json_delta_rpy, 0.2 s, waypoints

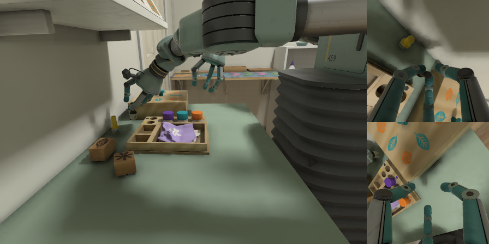R 457 -222 118, 35 13 -93, -87 -31 -38, 60, tips 0 -38 147, 33 19 146, -33 19 146. L 703 -87 83, 67 -17 -73, 70 -18 69, 20, tips 0 26 146, 14 -6 148, -13 -4 147. Base. Camera 455 566 261, 10 -93 -35, -99 -10 -3

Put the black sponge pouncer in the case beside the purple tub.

{"right": {"position": {"x": -0.3, "y": 0.1, "z": 0.2}, "thumb": {"thumb_x": 0.0, "thumb_y": -0.1, "thumb_z": 0.0}, "index": {"index_x": 0.2, "index_y": 0.0, "index_z": -0.1}, "middle": {"middle_x": -0.4, "middle_y": 0.1, "middle_z": -0.1}}, "left": {"position": {"x": -41.1, "y": 0.4, "z": 24.1}, "rotation": {"roll": -2.5, "pitch": -8.5, "yaw": 0.2}, "grip": 0.04, "thumb": {"thumb_x": 0.0, "thumb_y": 0.5, "thumb_z": 0.3}, "index": {"index_x": -7.8, "index_y": 1.2, "index_z": -2.7}, "middle": {"middle_x": 8.1, "middle_y": 0.4, "middle_z": -3.2}}, "base": {"forward": 0.0, "left": -0.1, "turn_left": 0.0}}
